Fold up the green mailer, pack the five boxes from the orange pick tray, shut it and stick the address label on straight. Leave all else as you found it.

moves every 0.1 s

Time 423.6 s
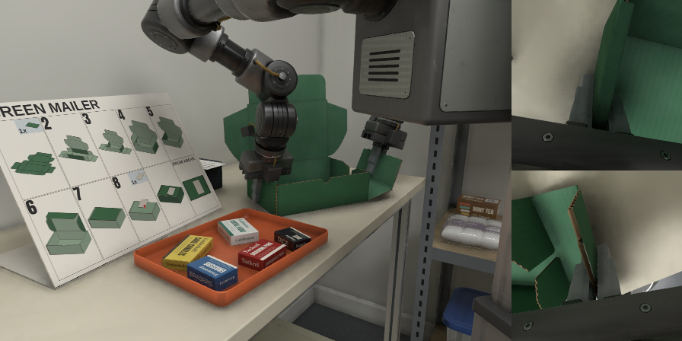C514 R576564512469595491587532538005e647465501 L499572481484591538592499540009e460473454

R495479500509503501500e503481499
R490478498512503501500
R485478496514504501500
R481480494515504499500
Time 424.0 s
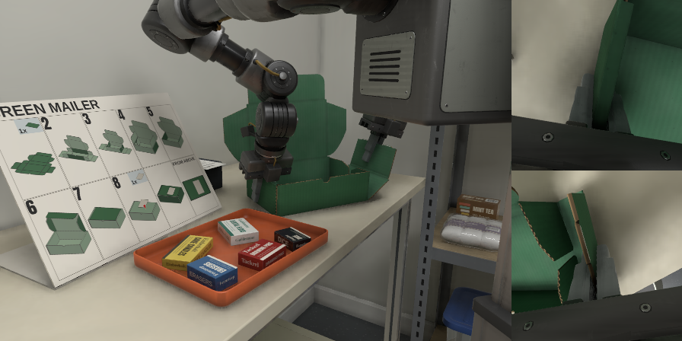C514 R571555511468594510589526538004e647458501 L499572481483591538591500541009e460473454

R477483492516503498527
R474487491515502497500
R473491491513502496533
R473495491510501496500
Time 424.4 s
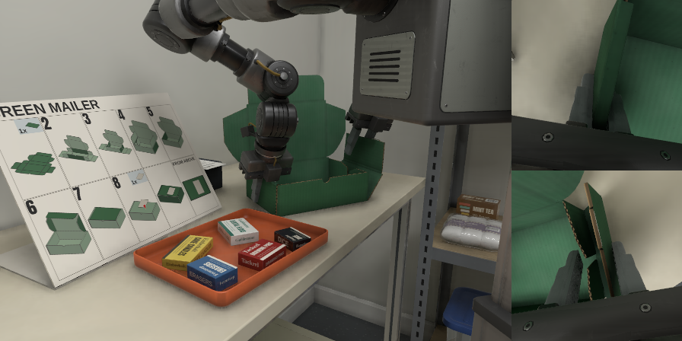C514 R561550508474592530591513540038e632453499 L499572481483591537591500542009e460473454

R473499490507500497522
R471502488504500497500
R471504487502501497500e460502489
R472506487501500498500e462503488
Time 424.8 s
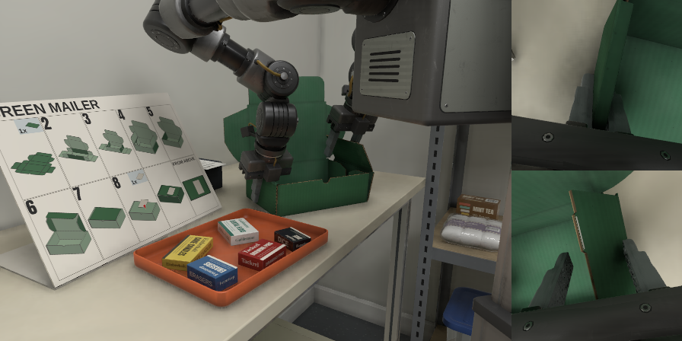C514 R551550504478591535591507540056e615452496 L499573481482591537591501542009e460473454

R474508488501500498500
R479508491
R483509492500500501493
R489511495
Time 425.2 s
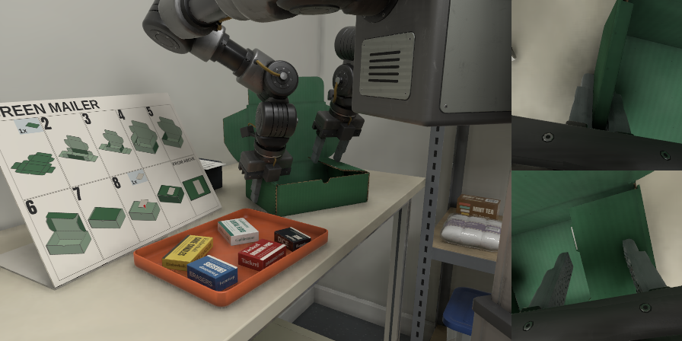C514 R542553500480591536592505540055e604454492 L499573480483591536591501542009e460473454

R496511498499500500460
R507509503501500497463 L500501502502501501500
R515505507503500494500
R515500507504500491500
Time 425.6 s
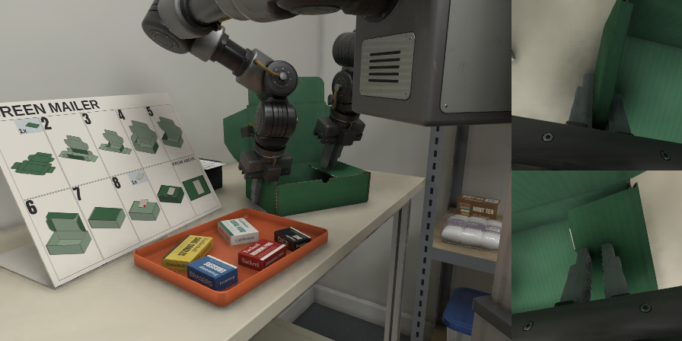C514 R544556501484591538592500540014e602456491 L499573480483592536591501541009e460473454

R512496506504500490531
R511495506503500492500
R515495507502500494540
R516496508501500498540
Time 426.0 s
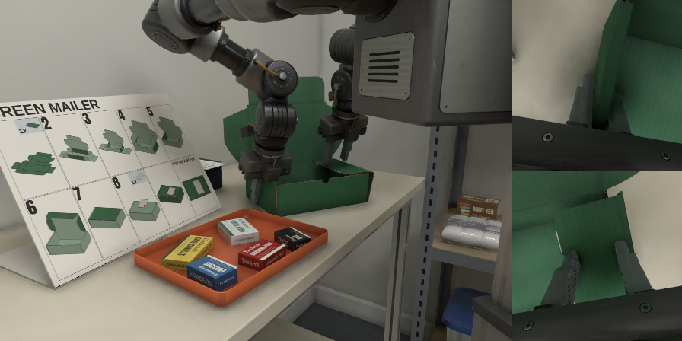C514 R550554504494591542591487540048e599454490 L499573480483591537591500541009e460473454

R515500507498500504530
R510508505494500513500
R506515503491500519493
R499513500494500514500
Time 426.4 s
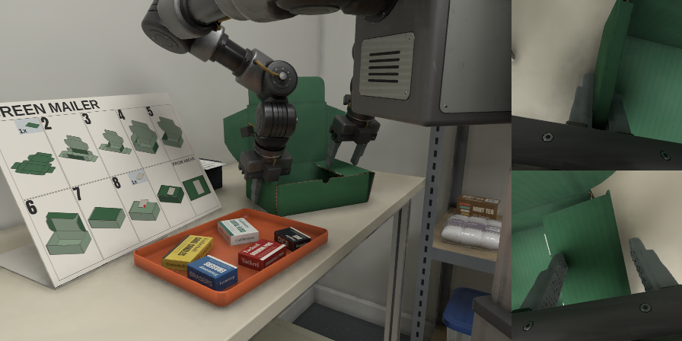C514 R553556505480591536592505540069e615457496 L499573480483591537591500541009e460473454

R494509498499500503483e501508501
R491511496502500496500e480505494
R493515497502500494486e477507493
R500518500502500494500
